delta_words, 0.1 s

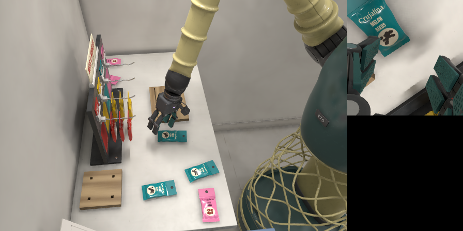R -46 866 709, -28 95 -13, -70 -29 -65, 74. Base. Camera 951, 0 75 66, 100 0 0

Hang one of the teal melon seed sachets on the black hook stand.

R right 2 down 4 away 2 tipaway 3 ccw 10 tipright 3
